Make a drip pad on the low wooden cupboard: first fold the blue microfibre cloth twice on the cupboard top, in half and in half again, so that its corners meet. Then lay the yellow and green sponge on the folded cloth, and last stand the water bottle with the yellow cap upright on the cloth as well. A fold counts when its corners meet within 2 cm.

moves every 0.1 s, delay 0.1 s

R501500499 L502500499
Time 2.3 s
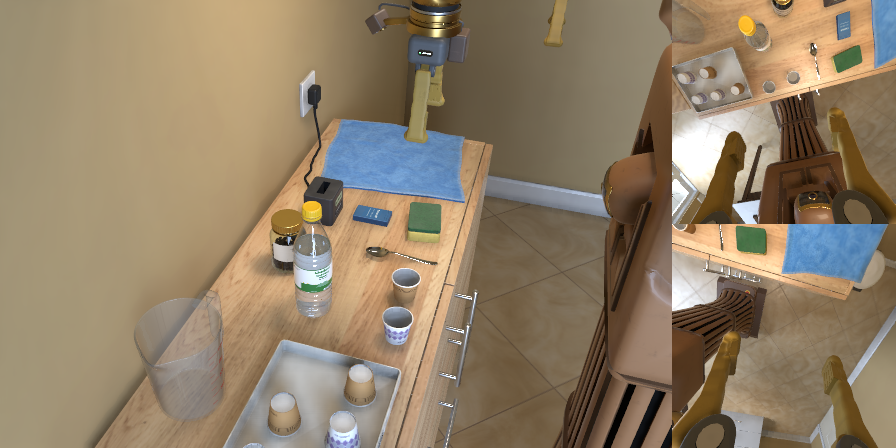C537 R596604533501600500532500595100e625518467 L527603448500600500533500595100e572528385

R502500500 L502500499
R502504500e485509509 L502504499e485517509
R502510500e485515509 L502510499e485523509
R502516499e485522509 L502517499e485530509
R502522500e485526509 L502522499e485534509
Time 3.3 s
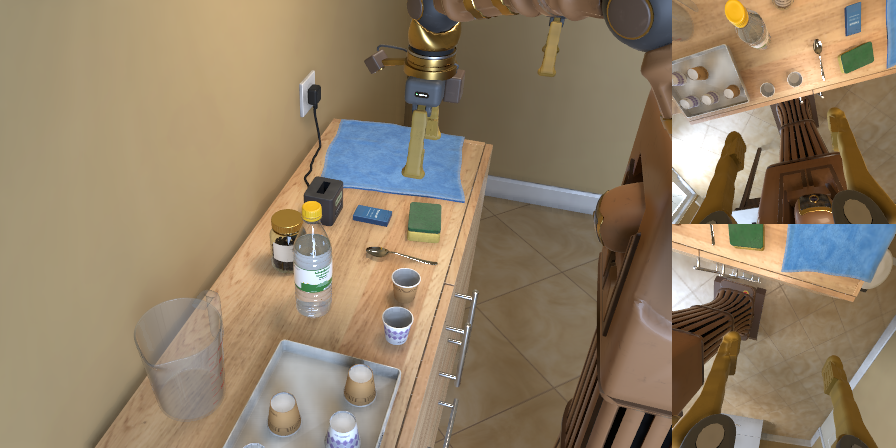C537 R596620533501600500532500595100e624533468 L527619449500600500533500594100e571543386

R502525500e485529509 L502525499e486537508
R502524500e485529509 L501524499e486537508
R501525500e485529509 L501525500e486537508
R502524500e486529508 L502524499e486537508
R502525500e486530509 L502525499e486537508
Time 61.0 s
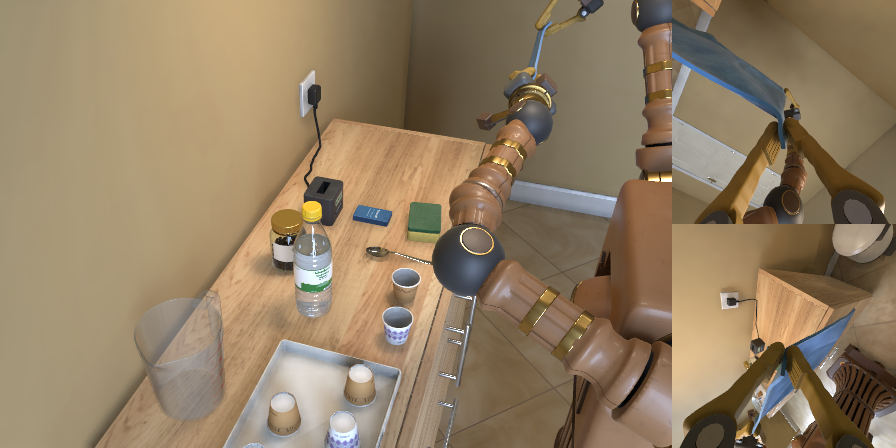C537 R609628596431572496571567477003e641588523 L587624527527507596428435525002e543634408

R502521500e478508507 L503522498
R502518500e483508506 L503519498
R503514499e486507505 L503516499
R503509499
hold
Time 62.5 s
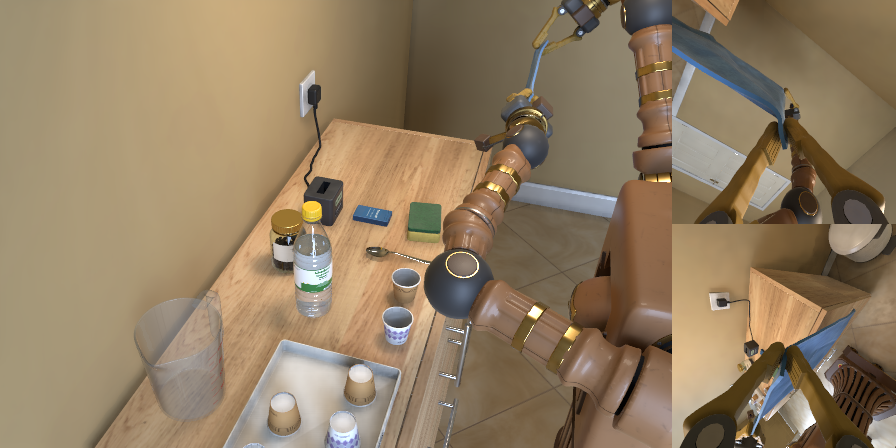C537 R610636596431572496571567477003e637590524 L587632527527506596428435524002e542643408

hold
R502499500
L502501499
hold
hold
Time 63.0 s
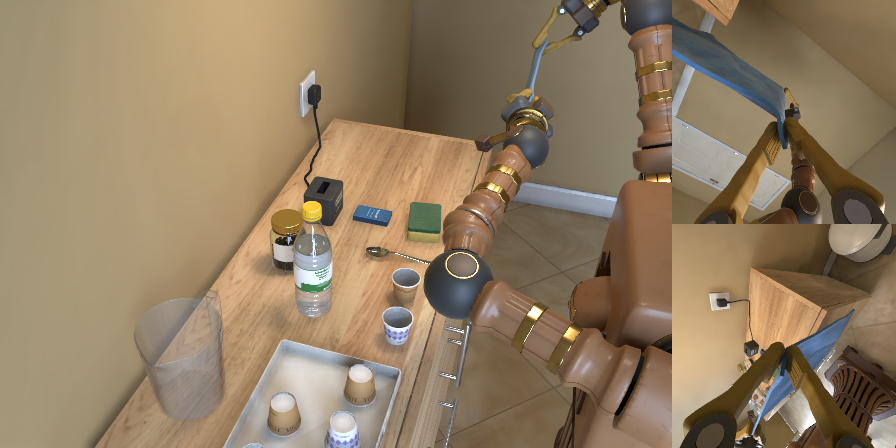C537 R610636596431572496571567477003e638590524 L587632527527506596428435524002e542643408

hold
hold
hold
hold
hold
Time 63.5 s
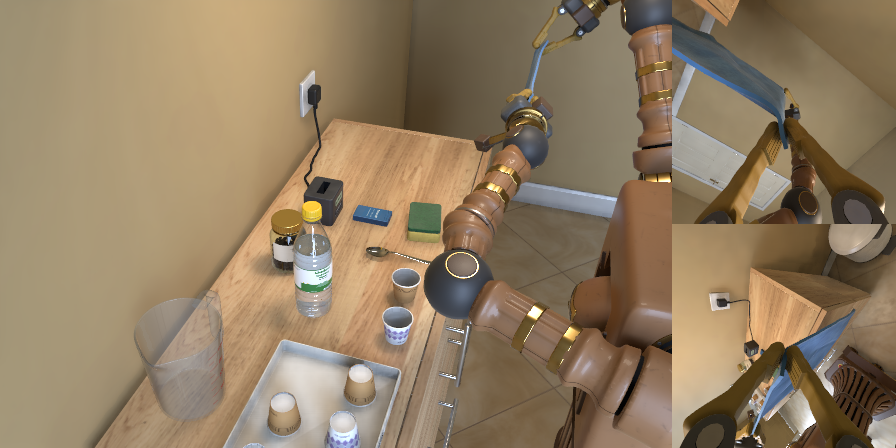C537 R610636596431572496571567477003e638590524 L587632527527506596428435524002e542643408

hold
Le498507499
Le498514500
R500499500 L502501499
R497500501 L499501500500500501500e498506498
R493500502501500501500 L495501502499499502500
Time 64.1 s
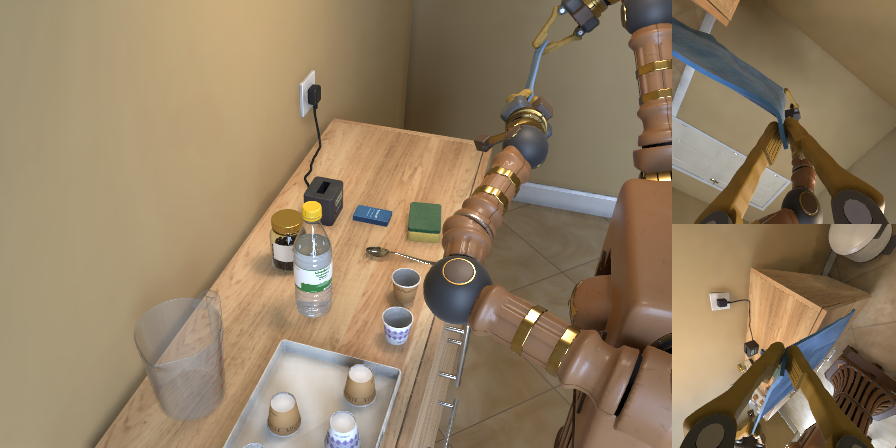C537 R609636596431572496571567477003e637589524 L587632527527506596428435524002e542647409

R488500504 L490502503499499503500
R484500505501500502500 L487502504499499503500
R482501505 L484504505499498504500
R481502506501501503500 L483504505499498504500
R480502507501500503500 L483505505499498505500
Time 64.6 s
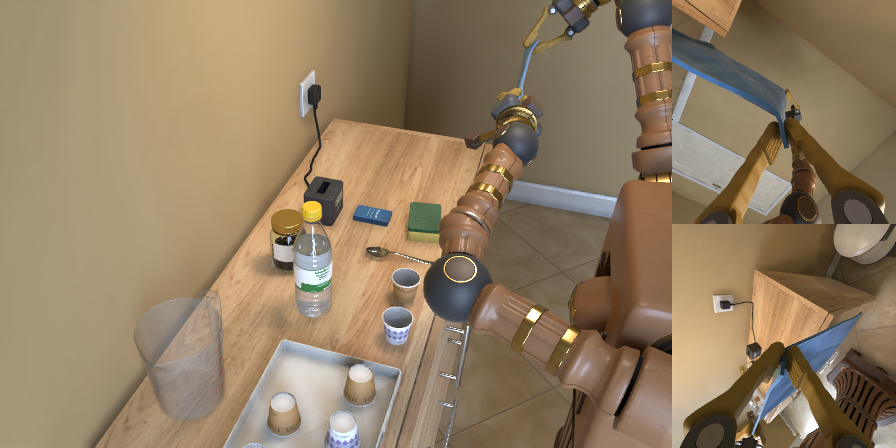C537 R602636599429570497569569478003e635591525 L580633529524509597431432524002e542643408

R479502508501500503500 L482504505499498505500
R478502508501500503500 L481505506498498506500
R479502508501500503500 L481505506498498506500
R479501507501500503500 L482504504499498506500e502482497
R479502507501500503500 L482505503499498505500e501489498
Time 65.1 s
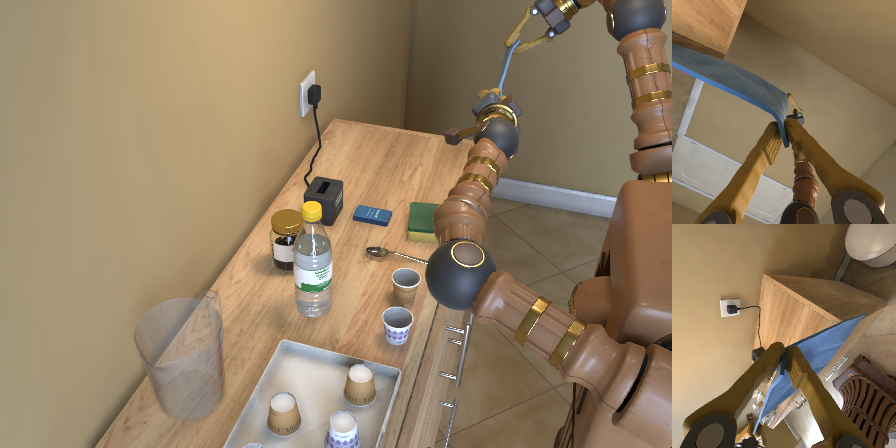C537 R593638602426567498566572478003e633594528 L571634533520512597436427523002e542635407

R479503506501501503500 L483506503499498505500
R479504506502501503500e480515509 L484506502499498505500
R479505506502500503500e480517510 L485506502500498506500
R478506506501500503500 L484507501500498506500
R478506507501500503500 L483507502500497507500
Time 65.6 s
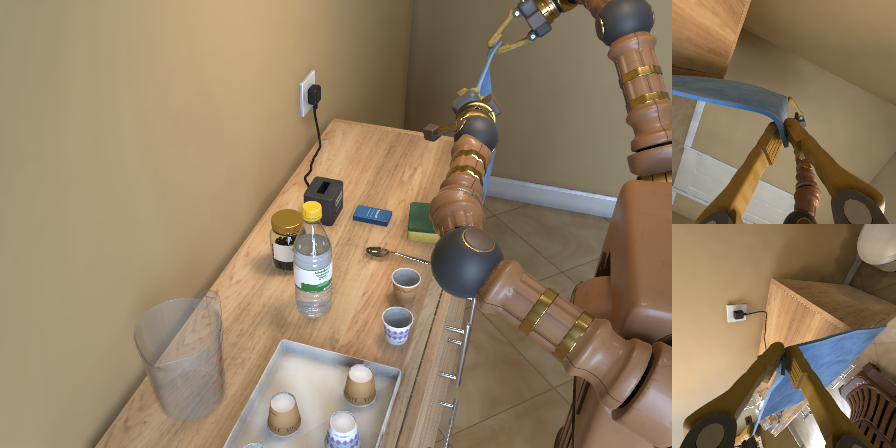C537 R583640606424565499563575480003e629597530 L561636536517514598441422522002e544630407

R478506507501500503500 L483507502500497507500
R479506506501500504500 L484507503501497506500
R479507506 L484508502501497506500
R481506505501501503500 L485508502501497505500e497527507
R483506504502500503500 L487507502500497505500e499526507
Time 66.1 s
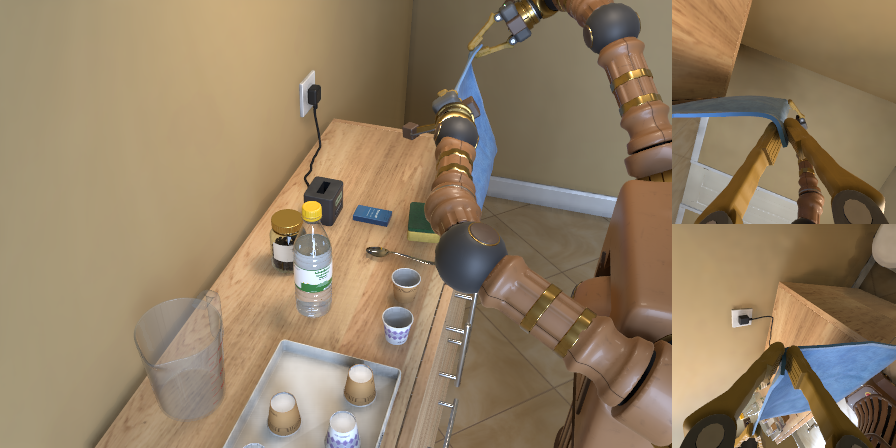C537 R574643609421562499560577480003e626602533 L552639539512515598447417519002e545633409

R485505504502500503500 L488506501500498505500e499527508
R486505504501500503500 L489506501501498504500e500528508
R486504503501500503500 L489506501501498504500e500528508
R487504503501500503500 L490505501501498504500e502528508
R488504502 L491504500500498504500e502527508
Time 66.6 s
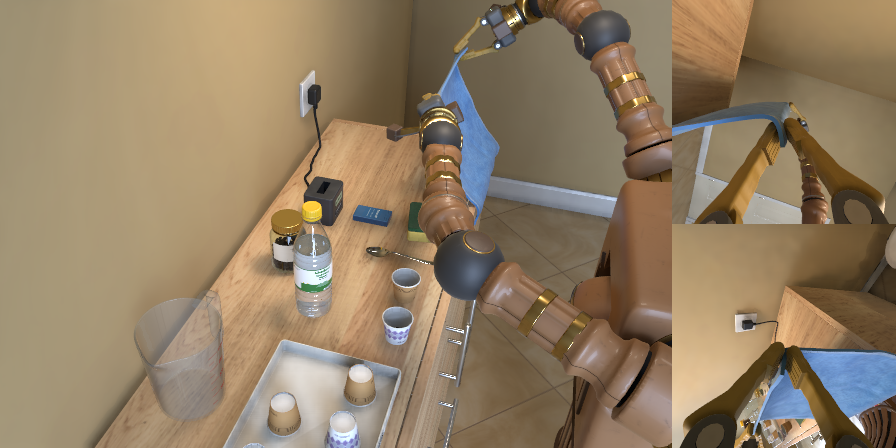C537 R566645611419558500557580482003e623605536 L544642542509515599452414517002e545638411

R490505502501501502500 L492505499500498503500
R492503501501501502500 L495503499501498503500
R495502500 L498502497
R498501499
hold
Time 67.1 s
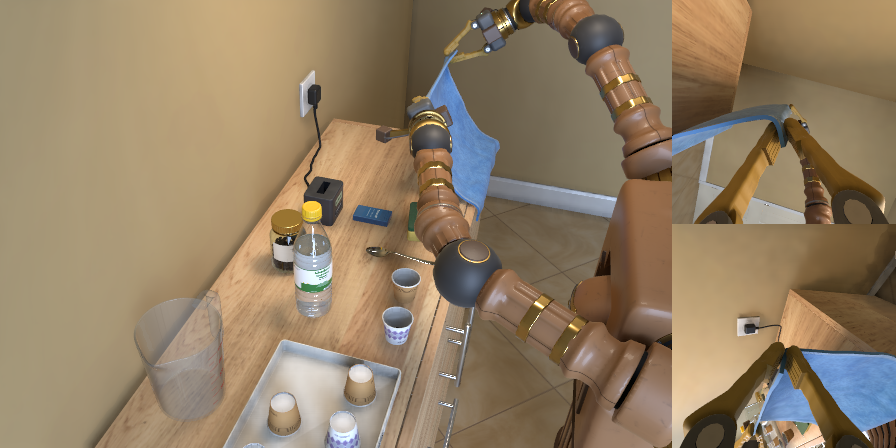C537 R562647613417556501555582482003e622607537 L540644543507515599455412516002e545642413

hold
hold
hold
hold
hold
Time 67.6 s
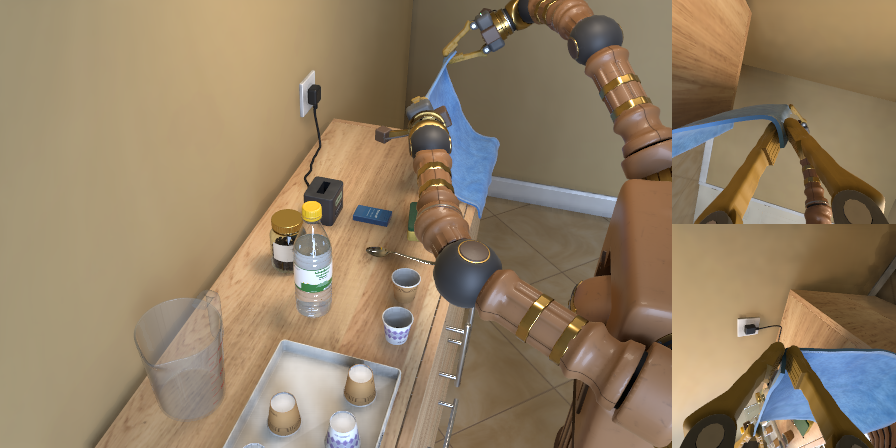C537 R562647613417556501555582482003e622607536 L540644543507515599455412516002e546642413

L504497495
R502499498
hold
hold
L505498496
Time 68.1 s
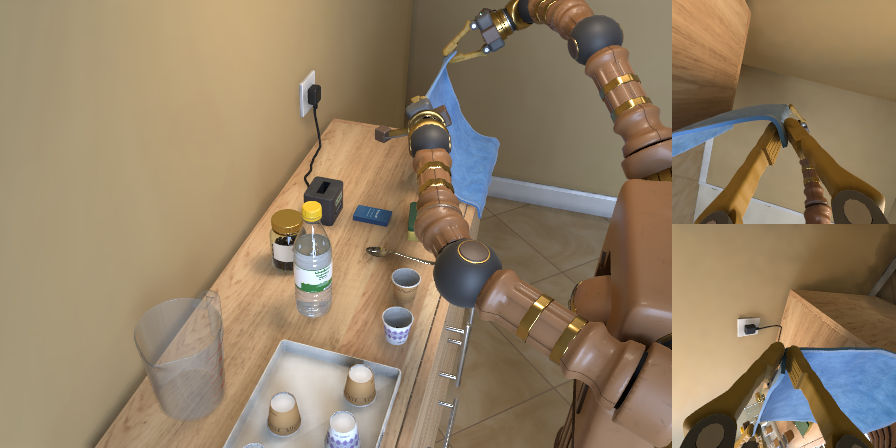C537 R562647612417556501555582482003e622607536 L540644543507515599455412516002e545642413

hold
hold
hold
hold
hold
hold
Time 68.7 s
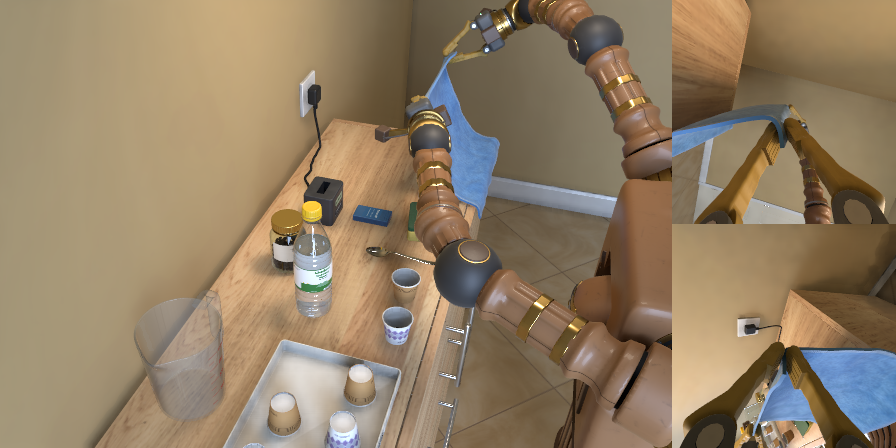C537 R562647613417556501555582482003e622607537 L540644543507515599455412516002e546642413

hold
hold
hold
hold
hold
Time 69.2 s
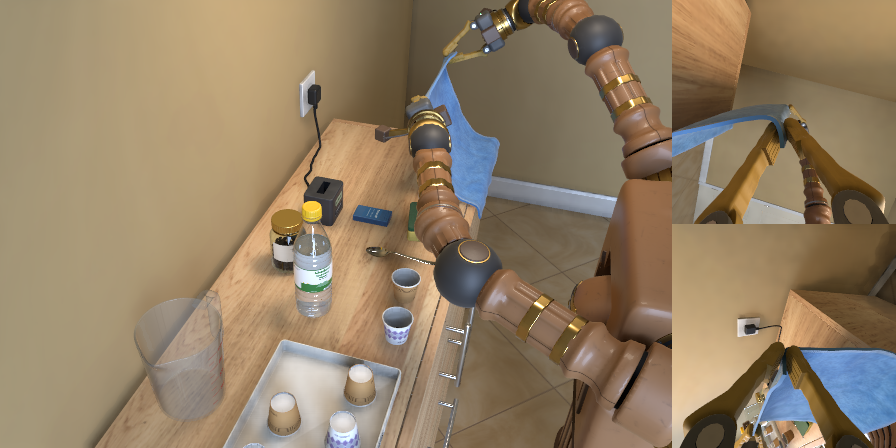C537 R562647613417556501555582482003e622607537 L540644543507515599455412516002e546642413

hold
hold
hold
hold
hold
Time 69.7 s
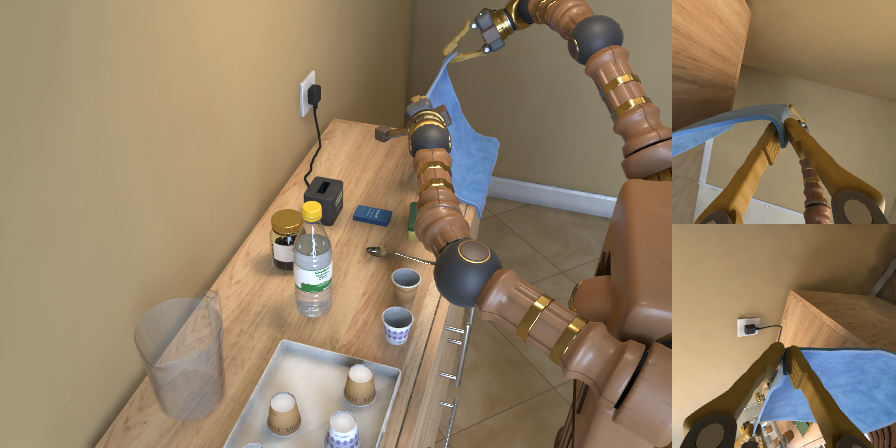C537 R562647613417556501555582482003e622607537 L540644543507515599455412516002e546642413

hold
hold
hold
hold
hold
hold
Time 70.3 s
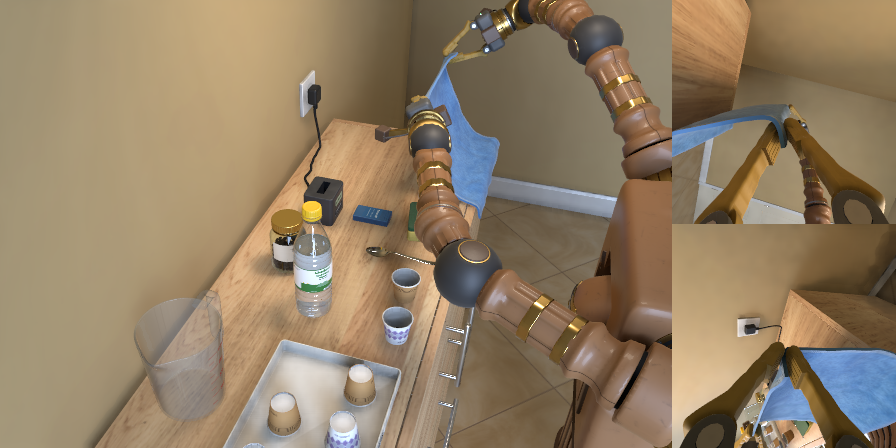C537 R562647613417556501555582482003e622607537 L540644543507515599455412516002e546642413

hold
hold
hold
hold
hold
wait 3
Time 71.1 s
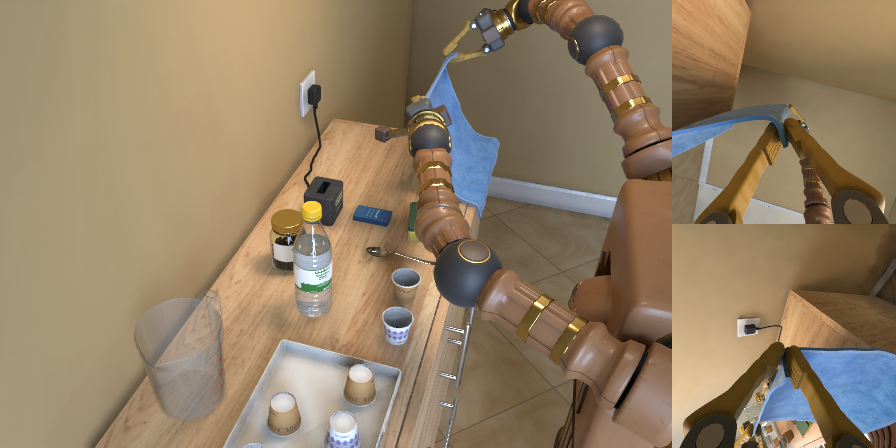C537 R562647613417556501555582482003e622607537 L540644543507515599455412516002e546642413

hold
hold
hold
hold
hold
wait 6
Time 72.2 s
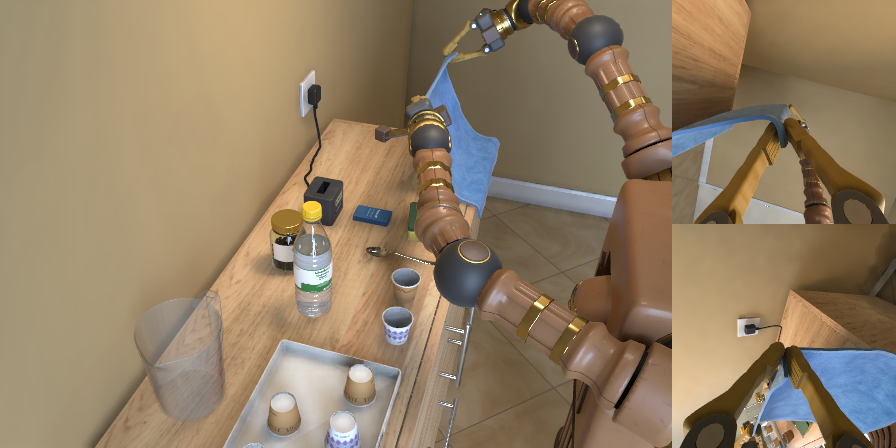C537 R562647613417556501555582482003e622607537 L540644543507515599455412516002e546642413

R502498498 L505497495
R502496498 L505495495500499501500
R502493498 L505493495
R502492498 L504491495
R501491498 L504490496500499501500
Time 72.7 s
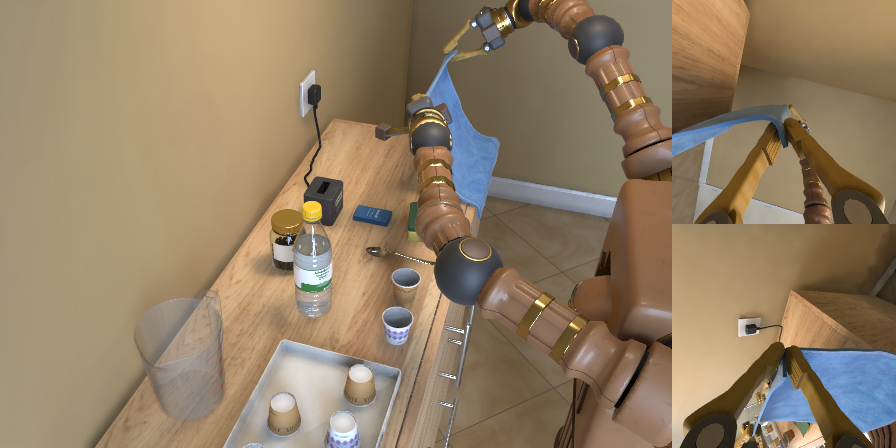C537 R562645613417556501555582482003e622607536 L540642543506515599455412516002e546641413

R501490498 L504489496
R501490498 L505489496500499502500
R502490497 L505488496
R502490497 L506488496500499502500
R502490497 L506489495
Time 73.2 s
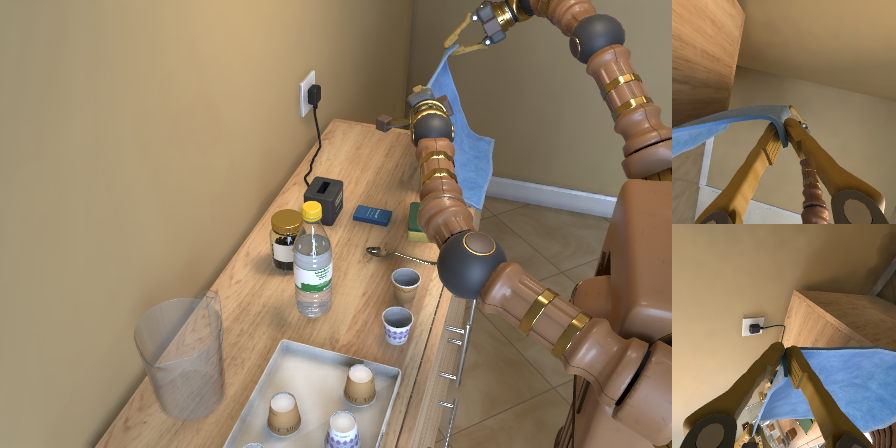C537 R562641612417556501555582482003e623607536 L540637543505515599457411516002e547638413

R502490498 L505490495
R502492498 L505491495501499501500
R502494497 L505492495
R502495497 L505494495
L505496495500499501500
